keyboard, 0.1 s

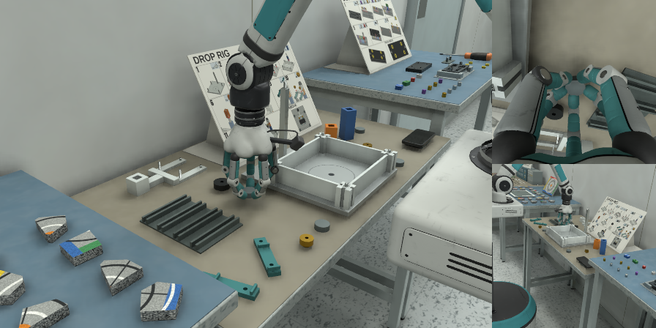R 7 434 809, 0 100 1, -96 1 -26, 24, tips 0 -18 146, 19 -6 146, 13 18 146, -12 16 146, -17 -6 146. Base. Camera 471, 0 42 91, 100 0 0

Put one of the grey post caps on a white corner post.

> r14 s1 x15
